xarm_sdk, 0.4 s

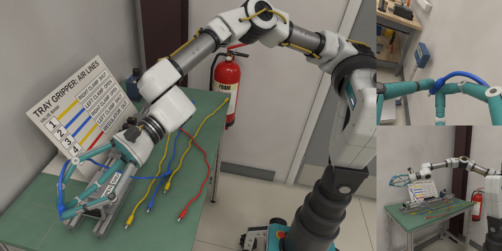R 626 508 306, 46 84 -29, 87 -49 -3, 6, tips 0 -14 198, 2 6 196, -5 5 198. Camera 330 738 740, 21 -76 -62, -96 -27 1
arm.set_servo_cartesian([625.7, 508.0, 306.2, -173.1, -73.2, 54.3])
arm.set_gripper_position(27)
arm.move_thumb(0.0, -13.9, 198.4)
arm.move_index(2.0, 6.1, 195.5)
arm.move_middle(-5.3, 5.1, 197.5)

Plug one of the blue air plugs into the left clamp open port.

arm.set_servo_cartesian([627.7, 487.3, 308.9, -170.4, -71.1, 49.7])
arm.set_gripper_position(73)
arm.move_thumb(0.0, 7.5, 190.6)
arm.move_index(-13.3, -7.7, 187.3)
arm.move_middle(15.5, -9.4, 186.2)
